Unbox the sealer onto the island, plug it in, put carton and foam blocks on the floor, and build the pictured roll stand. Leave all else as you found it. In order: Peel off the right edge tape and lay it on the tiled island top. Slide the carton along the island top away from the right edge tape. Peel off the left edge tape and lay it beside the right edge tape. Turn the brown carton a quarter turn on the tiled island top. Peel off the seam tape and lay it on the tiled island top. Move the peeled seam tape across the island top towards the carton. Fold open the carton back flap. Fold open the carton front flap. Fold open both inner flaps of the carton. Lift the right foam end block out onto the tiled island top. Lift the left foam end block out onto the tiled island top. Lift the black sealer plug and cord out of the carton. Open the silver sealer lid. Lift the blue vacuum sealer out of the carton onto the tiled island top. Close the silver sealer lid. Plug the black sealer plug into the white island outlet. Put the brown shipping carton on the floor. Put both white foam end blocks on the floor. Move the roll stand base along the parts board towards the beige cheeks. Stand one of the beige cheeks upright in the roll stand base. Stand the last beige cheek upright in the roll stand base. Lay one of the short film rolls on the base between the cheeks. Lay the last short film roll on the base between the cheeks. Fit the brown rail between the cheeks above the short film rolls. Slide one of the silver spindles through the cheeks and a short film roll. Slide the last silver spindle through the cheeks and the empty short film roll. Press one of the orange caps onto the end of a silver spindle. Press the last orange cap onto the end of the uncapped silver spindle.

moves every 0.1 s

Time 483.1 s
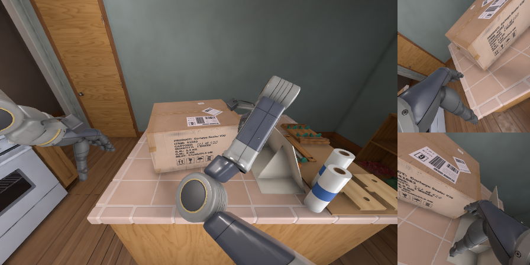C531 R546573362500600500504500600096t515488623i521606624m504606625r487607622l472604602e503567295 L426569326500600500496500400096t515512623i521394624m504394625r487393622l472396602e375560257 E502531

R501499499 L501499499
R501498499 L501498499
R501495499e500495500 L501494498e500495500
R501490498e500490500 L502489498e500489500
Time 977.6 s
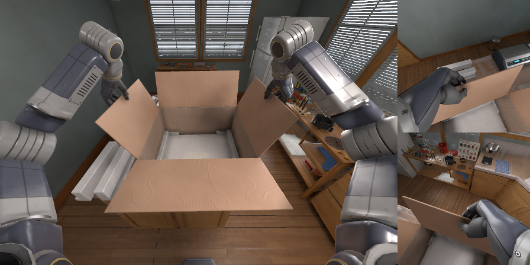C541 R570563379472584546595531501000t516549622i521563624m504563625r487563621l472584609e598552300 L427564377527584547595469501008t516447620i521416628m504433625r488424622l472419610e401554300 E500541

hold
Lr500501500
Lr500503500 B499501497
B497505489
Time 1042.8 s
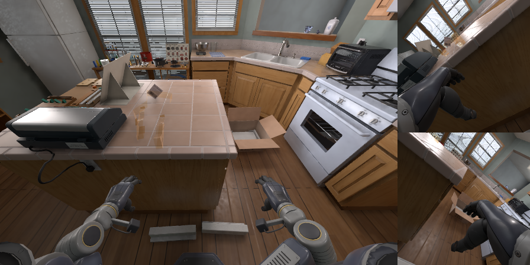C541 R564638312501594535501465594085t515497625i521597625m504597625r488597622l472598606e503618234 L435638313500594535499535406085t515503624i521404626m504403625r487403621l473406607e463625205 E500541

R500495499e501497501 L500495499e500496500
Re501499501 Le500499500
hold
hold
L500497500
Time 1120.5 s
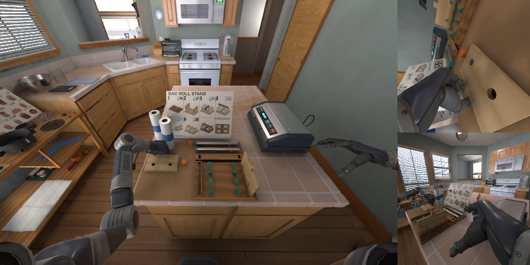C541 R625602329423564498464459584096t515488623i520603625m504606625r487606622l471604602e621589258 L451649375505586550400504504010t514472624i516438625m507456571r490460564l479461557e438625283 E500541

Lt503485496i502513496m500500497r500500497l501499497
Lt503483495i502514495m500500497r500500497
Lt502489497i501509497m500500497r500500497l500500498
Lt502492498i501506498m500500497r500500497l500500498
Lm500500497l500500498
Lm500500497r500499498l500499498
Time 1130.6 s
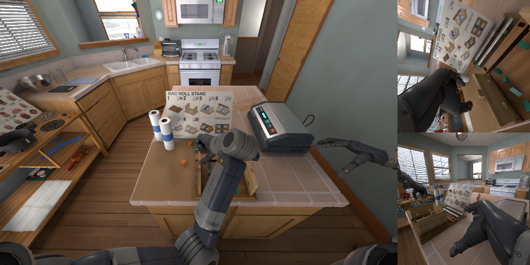C541 R624602330423564498464459584096t515488623i520603625m504606625r487606622l471604602e620589258 L503605337452588501501502400026t515482624i516425625m506456574r490460566l478461560e497613263 E500541

hold
hold
hold
Lt500501500i499498500m500500501
Lt500507501i500490501m500499509r500500504l501500501
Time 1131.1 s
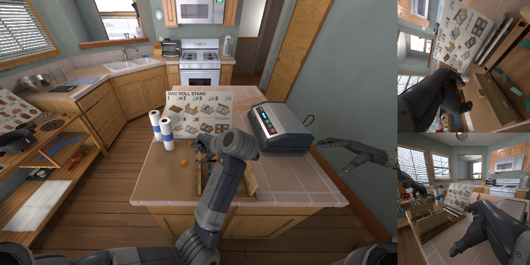C541 R624602330423564498464459584096t515488623i520603625m504606625r487606622l471604602e620589258 L503605337451587501501502400027t515482624i515424625m506456575r490460566l479461560e498613263 E500541

Lt500518501i501480501m498486534r499499525l501503513
Lt500525499i504477499m498464546r497473550l499491537
Lt500522498i506481498m498443537r497442548l493458545
Li504489498m500458515r499443526l492438527
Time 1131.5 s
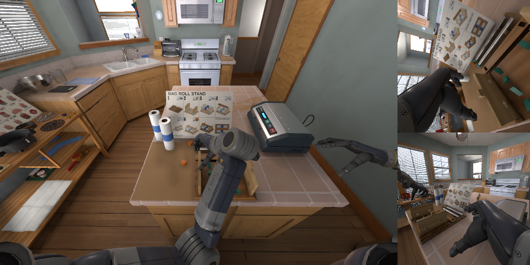C541 R624602330423564498464459584096t515488623i520603625m504606625r487606622l471604602e620589258 L503605337451587501501502400091t515510624i520396625m504410626r487420623l475436607e498613263 E500541

Lm500475501r500466505l495451504
Lm500489499r500483498l499476494
Ll500491495
hold
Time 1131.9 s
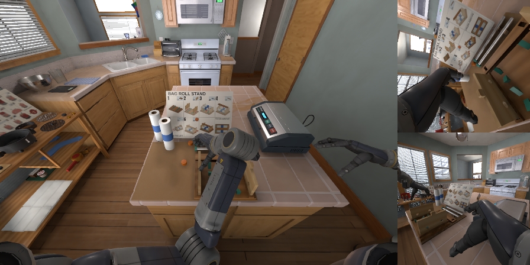C541 R624602330423564498464459584096t515488623i520603625m504606625r487606622l471604602e620589258 L503605337451587501501502400096t515512623i521394624m504394625r487395622l472400604e498613263 E500541

L497500500501499498500t500493501i500505501m500505500r500504500l500501501
L490500504503498493500m500505500
L481501509505497487500i500506501m500505500r500505500
L474503513507496482500t500497501i500502501m500501500r500503500
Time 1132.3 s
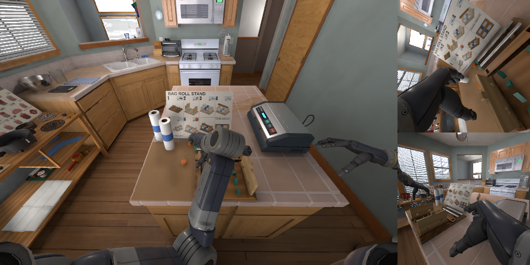C541 R624602330423564498464459584096t515488623i520603625m504606625r487606622l471604602e620589258 L498606340464593505505507400090t515505624i521401625m504399625r487399622l472401605e496615263 E500541

L469504515509495478500t501500500i500502500m500503500
L468504516509494477500r500501500
L467504516509494477500t500501500
L468504516509495477500
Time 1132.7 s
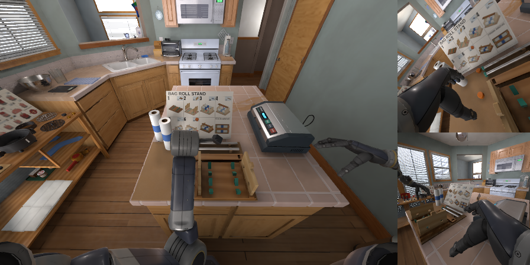C541 R624602330423564498464459584096t515488623i520603625m504606625r487606622l471604602e620589258 L485608348498599516518516403088t515505624i521402625m504402625r487401622l472401605e490620264 E500541

L468505515509495477500e489508499
L468505515509494476500
L468505515509494476500
L468506516509494477500
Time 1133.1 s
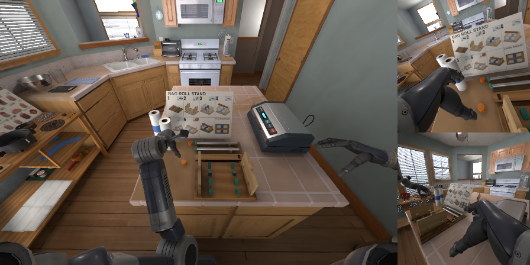C541 R624602330423564498464459584096t515488623i520603625m504606625r487606622l471604602e620589258 L474610355528592528531519407088t515505625i521402625m504402625r487401622l472401605e485623264 E500541

L469507516509494477500
L469507515510494477500
L469507515510494477500
L470507516509494476500e493503503
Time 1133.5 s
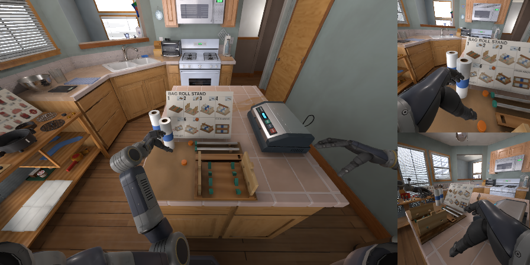C541 R624602330423564498464459584096t515488623i520603625m504606625r487606622l471604602e620589258 L460613364557569545548517414088t515505625i521402625m504402625r487401622l472401605e479627264 E500541

L470507516509495476500e496501506
L471507516509495477500
L471508516509494477500
L471508515509494477500
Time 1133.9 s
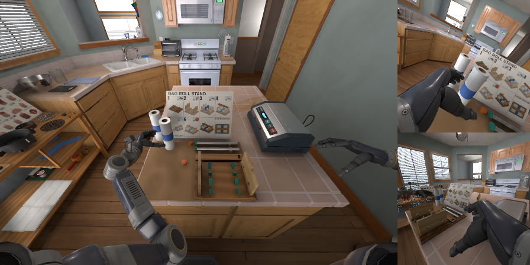C541 R625602330423564498464459584096t515488623i520603625m504606625r487606622l471604602e620589258 L448615373572538558560508420088t515505625i521402625m504402625r487401622l472401605e476627268 E500541

L472507514509494478500
L477506512508495481500
L484504508505496487500
L492501503502498494500
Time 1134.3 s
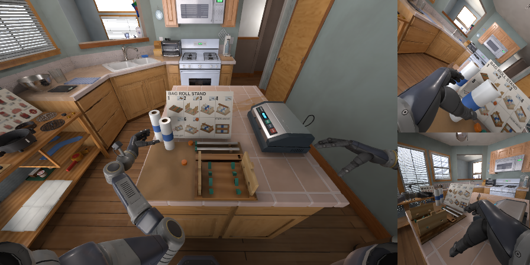C541 R625602329423564498464459584096t515488623i520603625m504606625r487606622l471604602e620589258 L440617378574515565566501425088t515505625i521402625m504402625r487401622l472401605e474626272 E500541

L498500500
hold
hold
hold
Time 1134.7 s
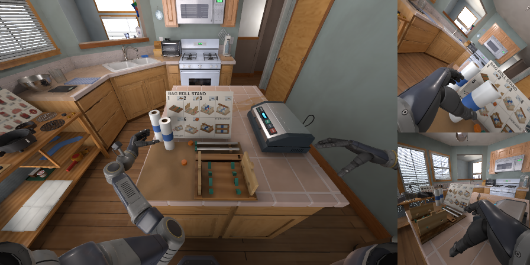C541 R625602329423564498464459584096t515488623i520603625m504606625r487606622l471604602e620589258 L440617378574514565566500425088t515505625i521402625m504402625r487401622l472401605e474625273 E500541

L507504505
L515509512e508495502
L523514519
L527516522
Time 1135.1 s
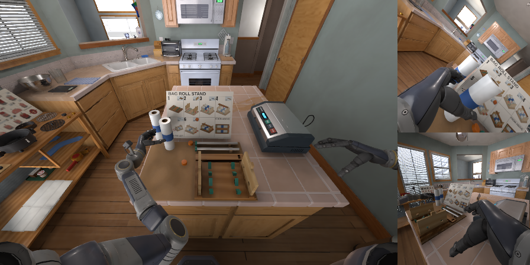C541 R625602329423564498464459584096t515488623i520603625m504606625r487606622l471604602e620589258 L448622385575514565566500425088t515505625i521402625m504402625r487401622l472401605e477624273 E500541

L523511519
L517505515
L513503511
L511501509
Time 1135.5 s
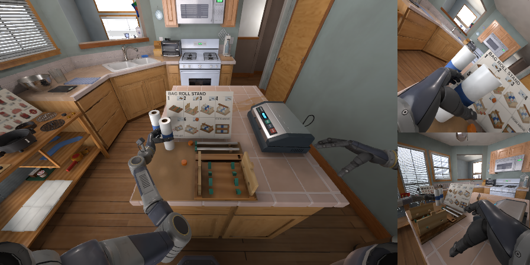C541 R624602329423564498464459584096t515488623i520603625m504606625r487606622l471604602e620589258 L456625391574514565566500425088t515505625i521402625m504402625r487401622l472401605e479622275 E500541

L506500504
hold
L499500499
Lt500496500i500504500m500504500r500504500l500501501
Lt500489500i500512500m500512500r500512500l500507503
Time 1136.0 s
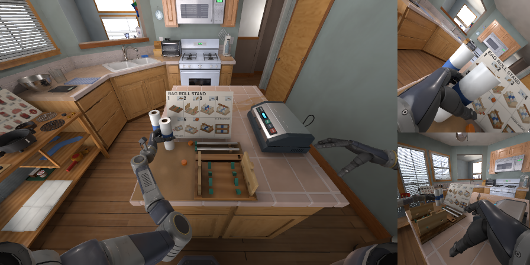C541 R625602329423564498464459584096t515488623i520603625m504606625r487606622l471604602e620589258 L457625392574514565566500425086t515504625i521403625m504403625r487402622l472401605e480622275 E500541

Lt500489500i500512500m500512500r500512500l500509504
Lt500490500i500511500m500512500r500511500l500512503
Lt500490500i500512500m500512500r500512500l500512501
Lt500490500i500510500m500511500r500511500l500511500
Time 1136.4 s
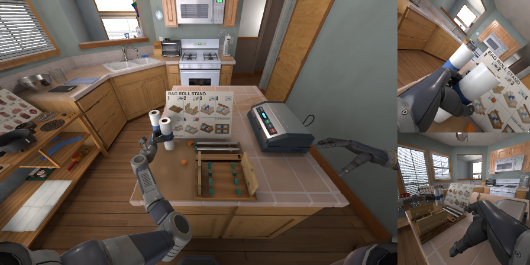C541 R625602329423564498464459584096t515488623i520603625m504606625r487606622l471604602e620589258 L457625392574514565566500425056t515490625i521419626m504419625r487418622l472417610e480621275 E500541

Lt500491500i500505500m500499500r500499500l500502499
Lt500497500i500501500m500500499r500501500l500503500
Lt500488499i500505499m500503499
Lt501481497i500510498m500507498r500503499l500503500
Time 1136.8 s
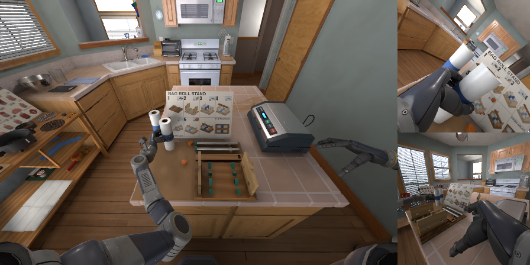C541 R625602329423564498464459584096t515488623i520603625m504606625r487606622l471604602e620589258 L457625392574514565566500425054t515489625i521421626m504420625r487419622l472422609e480622275 E500541

Lt501479497i500511498m500506499r500503499l501500500
Lt500478496i500513498m500508499r500503499
Ll500501500
Ll500501500
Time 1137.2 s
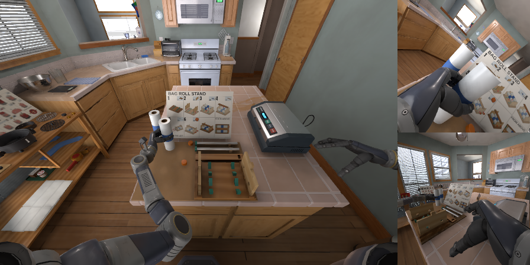C541 R625602329423564498464459584096t515488623i520603625m504606625r487606622l471604602e620589258 L457625392574514565566500425051t516488624i521423625m504422625r487420621l473422609e480622275 E500541

hold
hold
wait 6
L498491498
L500481496
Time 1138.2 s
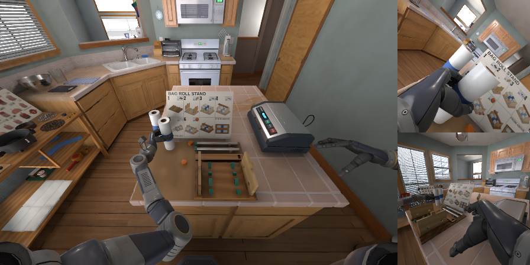C541 R625602329423564498464459584096t515488623i520603625m504606625r487606622l471604602e620589257 L457623392574514565566500425050t515488624i521423625m504422625r487420621l473422609e480621275 E500541

L507471492499502504500
L514466487497504509500e513492500
L524467483495505514500
L532472480493507519500
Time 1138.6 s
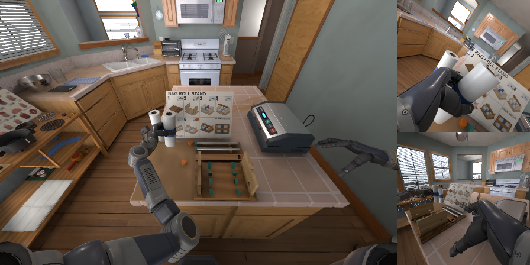C541 R625602329423564498464459584096t515488623i520603625m504606625r487606622l471604602e620589257 L463611387575527561562505422050t515488624i521423625m504422625r487420621l473422609e485619274 E500541

L536477479492508522500
L536480479492508522500
L536483479492508522500
L536484479492508522500e516488498
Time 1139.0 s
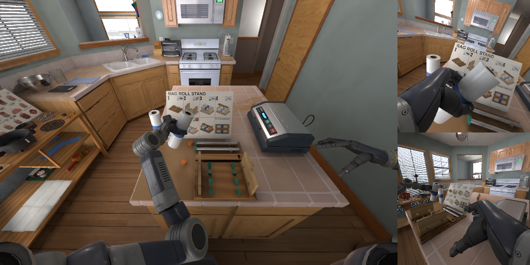C541 R624602329423564498464459584096t515488623i520603625m504606625r487606622l471604602e620589258 L480603377567558547549514414051t515488624i521423625m504422625r487420621l473422609e491616271 E500541

L536486479492509522500e517487498
L537489479492509522500
L537491479492508522500
L537493479492508521500
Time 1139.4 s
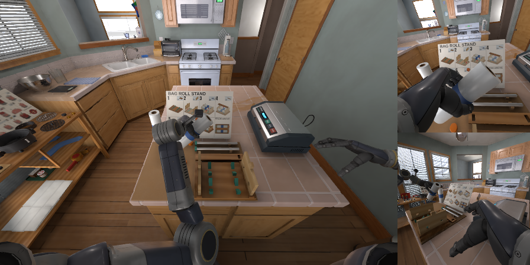C541 R624602329423564498464459584096t515488623i520603625m504606625r487606622l471604602e620589258 L498599367544585529530516406051t515488624i521423625m504422625r487420621l473422609e497611269 E500541

L537496479491508521500t499478497r501503500l499500500
L538499479491508522500
L538501479492508522500e512488495
L538503479492508522500e512487494
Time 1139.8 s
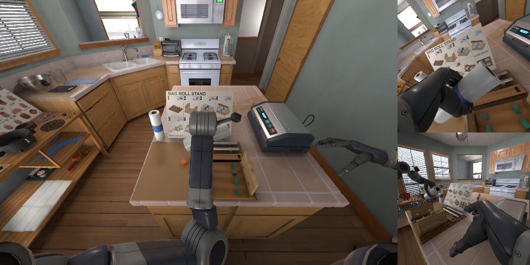C541 R624602329423564498464459584096t515488623i520603625m504606625r487606622l471604602e620589257 L512600358519597515516512402051t515488624i521423625m504422625r488420622l472422609e502606267 E500541

L539505479492508522500
L538508479492508521500
L532513481493507518500
L525517485495506514500
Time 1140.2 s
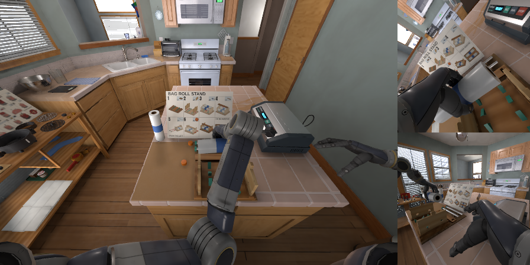C541 R624603330423564498464459584096t515488623i520603625m504606625r487606622l471604602e620589258 L527604349488599503502503400051t515488624i521423625m504421625r488420622l472422609e506602266 E500541

L514518491497503507500
L503515497499501502500
L498508499t501478496m501508498l501501500
L498501499
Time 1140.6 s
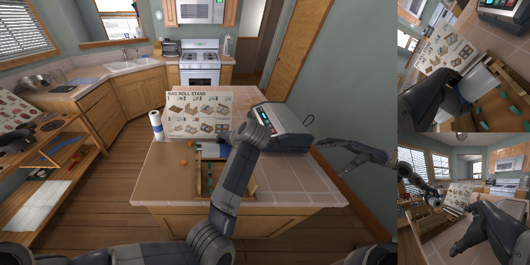C541 R624603330423564498464459584096t515488623i520603625m504606625r487606622l471604602e620589257 L531611347481598501498501400051t515488624i521423625m504422625r488420622l472422609e505603265 E500541

hold
hold
hold
hold
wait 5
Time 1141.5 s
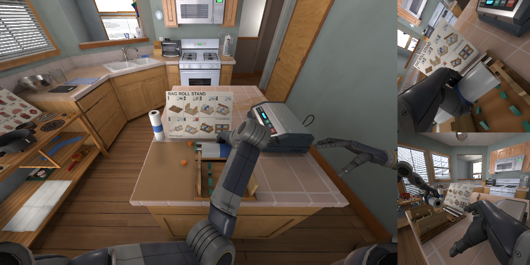C541 R624603330423564498464459584096t515488623i520603625m504606625r487606622l471604602e620589258 L531611347481598501498501400050t516488624i521423625m504422625r488420622l473422609e505603265 E500541

L498505499
L498512499500500501500
L498518499500500502500t501478497l499501500
L499522499
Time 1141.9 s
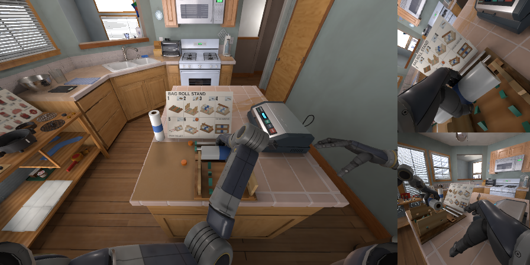C541 R624603330423564498464459584096t515488623i520603625m504606625r487606622l471604602e620589258 L531616347480598501498501400050t516488624i521423625m504422625r488420622l472422609e504606264 E500541

L499524499500500501500
L499525499500500502500e496508495
L499525499500500502500
L499523499
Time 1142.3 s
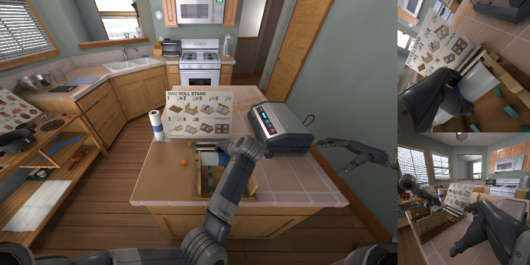C541 R624602330423564498464459584096t515488623i520603625m504606625r487606622l471604602e620589258 L531628347477597501499500400050t516488624i521423625m504422625r488420622l472423609e501610262 E500541

L498520499500501501500
L498516499
L499512499500500501500
L499510498t499478497l500501500
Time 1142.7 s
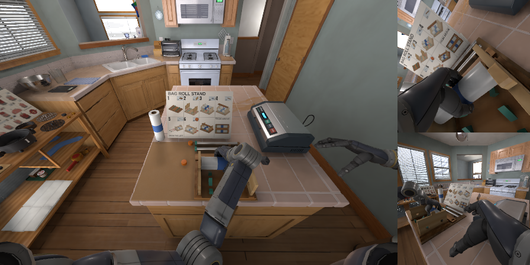C541 R624602330423564498464459584096t515488623i520603625m504606625r487606622l471604602e620589258 L530636347476597500498500400050t516488624i521423625m504422625r488420622l472423609e499613261 E500541

L501507498
L502504499
L502502499500500499500
L502501499500500498500
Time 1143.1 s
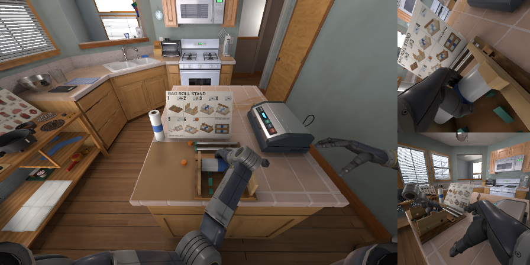C541 R624602330423564498464459584096t515488623i520603625m504606625r487606622l471604602e620589258 L531639347475597500498500400051t516488624i521423625m504422625r488420622l472423609e498614261 E500541

L500502499501500496500
L498503499501500495500
L498501498500500497500
hold
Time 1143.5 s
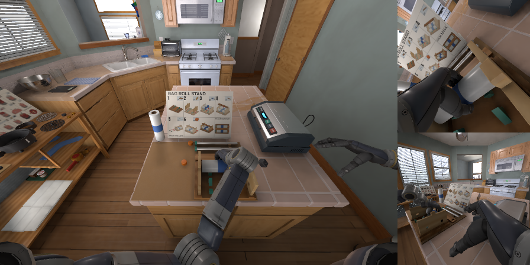C541 R624602330423564498464459584096t515488623i520603625m504606625r487606622l471604602e620589258 L532640347481598501498501400051t516488624i521423625m504422625r488420622l472423609e497615260 E500541

L499499499
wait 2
L499499499t499483498i500509499m500506499r500502500l501501500
Lt500494500i500503500m500502500r500501500l501500500
Lt500501500i500499500m500499500r500499500l500499500
Lt500502500i500498500m500498500r500498500l499498500
Lt500503500i500497500m500497500r500496500l499496500
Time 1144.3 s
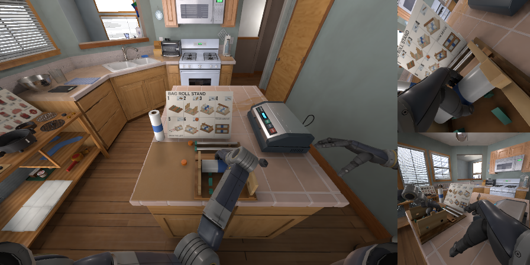C541 R624602330423564498464459584096t515488623i520603625m504606625r487606622l471604602e620589258 L532640347481598501498500400056t516491624i521421625m504420626r488418622l472421609e497615260 E500541

Lt500503500i500496500m500496500r500495500l500495500
Lt500507500i500490500m500491500r500493500l501490500
Lt500504500r500494500
hold
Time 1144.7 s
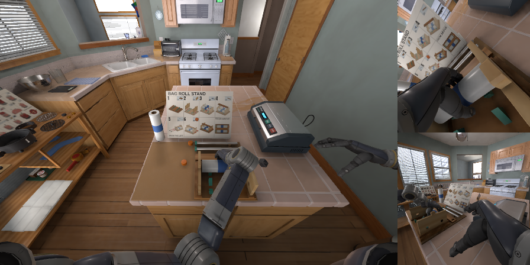C541 R624602330423564498464459584096t515488623i520603625m504606625r487606622l471604602e620589258 L532640347481598501498500400069t516496624i521412625m504412626r488411622l472411609e497615260 E500541

Ll500498499
hold
hold
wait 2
L499498499
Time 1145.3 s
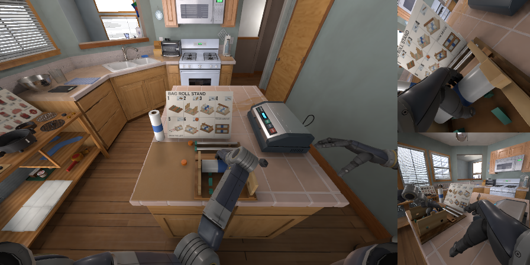C541 R624602330423564498464459584096t515488623i520603625m504606625r487606622l471604602e620589258 L532640347481598501498500400071t515496624i521411625m504411626r488410622l473412610e497615260 E500541

L499492499
L499484499
L499476499
L498469499
